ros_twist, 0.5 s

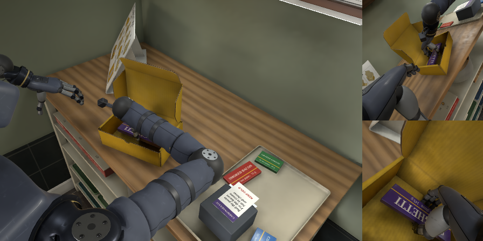R 565 0 916, -1 0 -100, 100 1 -1, 45, tips 16 16 124, 20 76 125, 4 77 126, -12 76 121, -27 72 109. L 450 247 1023, 12 -13 -98, -63 76 -17, 96, tips 15 24 116, 22 -118 116, 4 -119 118, -12 -119 114, -28 -114 95. Base. Camera -72 -450 1653, 69 31 -66, 44 -90 3

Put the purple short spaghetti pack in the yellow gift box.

right_twist: {linear: {x: 0.001, y: 0.000, z: -0.028}, angular: {x: 0.00, y: 0.00, z: 0.00}}
right_gripper: {position: 0.030}
right_thumb: {thumb_x: 0.000, thumb_y: 0.000, thumb_z: 0.000}
right_index: {index_x: 0.000, index_y: 0.000, index_z: 0.000}
right_middle: {middle_x: 0.000, middle_y: 0.000, middle_z: 0.000}
right_ring: {ring_x: 0.000, ring_y: 0.000, ring_z: 0.000}
right_little: {little_x: 0.000, little_y: 0.000, little_z: 0.000}
left_twist: {linear: {x: 0.000, y: 0.000, z: 0.000}, angular: {x: 0.00, y: 0.00, z: 0.00}}
left_gripper: {position: 0.096}
left_thumb: {thumb_x: 0.000, thumb_y: 0.000, thumb_z: 0.000}
left_index: {index_x: 0.000, index_y: 0.000, index_z: 0.000}
left_middle: {middle_x: 0.000, middle_y: 0.000, middle_z: 0.000}
left_ring: {ring_x: 0.000, ring_y: 0.000, ring_z: 0.000}
left_little: {little_x: 0.000, little_y: 0.000, little_z: 0.000}
cmd_vel: {linear: {x: 0.000, y: 0.000}, angular: {z: 0.000}}
